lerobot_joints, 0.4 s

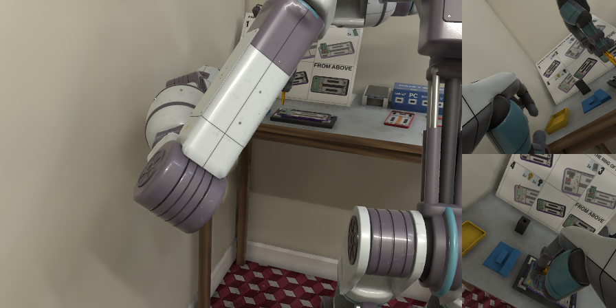R joints 105 -2 -95 103 56 -97 117, 523 296 927, -19 8 -98, 96 -19 -20, 0, tips 23 57 150, 33 65 153, 8 60 152. L joints -16 23 35 129 60 -20 -26, 471 499 879, 68 7 -73, -73 4 -68, 15, tips 24 -33 133, 26 -83 135, 8 -54 93. Torso joints 468. Base. Camera -870 237 1254, 92 13 -37, 16 -99 3
{"right_j1.pos": 105.2, "right_j2.pos": -2.5, "right_j3.pos": -95.1, "right_j4.pos": 102.6, "right_j5.pos": 56.2, "right_j6.pos": -97.0, "right_j7.pos": 117.0, "right_grip.pos": 0, "right_thumb_x.pos": 22.6, "right_thumb_y.pos": 57.1, "right_thumb_z.pos": 150.2, "right_index_x.pos": 33.0, "right_index_y.pos": 65.0, "right_index_z.pos": 153.0, "right_middle_x.pos": 8.4, "right_middle_y.pos": 59.6, "right_middle_z.pos": 151.9, "left_j1.pos": -16.4, "left_j2.pos": 22.7, "left_j3.pos": 34.5, "left_j4.pos": 129.2, "left_j5.pos": 59.9, "left_j6.pos": -20.1, "left_j7.pos": -26.2, "left_grip.pos": 13, "left_thumb_x.pos": 24.3, "left_thumb_y.pos": -33.1, "left_thumb_z.pos": 133.4, "left_index_x.pos": 25.7, "left_index_y.pos": -83.3, "left_index_z.pos": 134.8, "left_middle_x.pos": 8.5, "left_middle_y.pos": -54.2, "left_middle_z.pos": 93.1, "t1.pos": 467.6, "forward.pos": 0.0, "left.pos": 0.0, "turn_left.pos": 0.0}

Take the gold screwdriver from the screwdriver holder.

{"right_j1.pos": 105.5, "right_j2.pos": -1.7, "right_j3.pos": -95.3, "right_j4.pos": 103.4, "right_j5.pos": 55.8, "right_j6.pos": -95.0, "right_j7.pos": 113.2, "right_grip.pos": 0, "right_thumb_x.pos": 23.4, "right_thumb_y.pos": 65.1, "right_thumb_z.pos": 146.7, "right_index_x.pos": 31.8, "right_index_y.pos": 60.5, "right_index_z.pos": 151.2, "right_middle_x.pos": 7.7, "right_middle_y.pos": 57.4, "right_middle_z.pos": 150.5, "left_j1.pos": -16.4, "left_j2.pos": 22.7, "left_j3.pos": 34.5, "left_j4.pos": 129.3, "left_j5.pos": 59.9, "left_j6.pos": -20.1, "left_j7.pos": -26.2, "left_grip.pos": 13, "left_thumb_x.pos": 24.2, "left_thumb_y.pos": -33.1, "left_thumb_z.pos": 133.4, "left_index_x.pos": 25.6, "left_index_y.pos": -83.8, "left_index_z.pos": 134.9, "left_middle_x.pos": 8.4, "left_middle_y.pos": -54.0, "left_middle_z.pos": 93.0, "t1.pos": 467.6, "forward.pos": 0.0, "left.pos": 0.0, "turn_left.pos": 0.0}
